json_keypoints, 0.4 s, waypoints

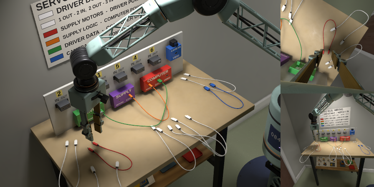R 890 -356 119, 3 -5 -100, 95 32 1, 42. Base. Camera 1314 684 1198, -41 -65 -64, -81 59 -8
{"arm": {"points": [887.0, -349.5, 238.7, 860.5, -365.7, 118.6, 919.6, -345.5, 119.1]}, "base": [0.0, 0.0, 0.000]}

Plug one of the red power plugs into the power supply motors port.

{"arm": {"points": [876.1, -376.7, 216.6, 849.4, -394.7, 96.9, 908.4, -374.5, 96.9]}, "base": [0.0, -0.1, 0.000]}
